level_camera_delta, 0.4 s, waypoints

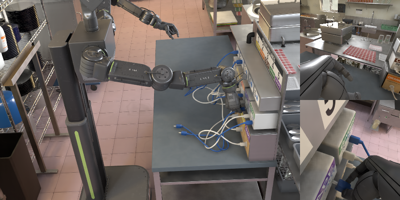R 339 988 1352, 43 83 35, -15 45 -88, 4, tips 11 27 104, 14 49 105, 6 37 53, -8 36 47, -18 35 43. L 72 845 1926, 44 71 -56, -78 -1 -62, 15, tips 13 -20 104, 13 -59 105, 5 -36 63, -8 -34 55, -18 -33 50. Base. Camera 1178, -5 55 83, 100 9 0

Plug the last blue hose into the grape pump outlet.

R499495499499502494496t511528487i505474486m500500500r500500500l501499501 L500500501500500500499t501500500i500500500m500500500r500500500l500500500 B500500500
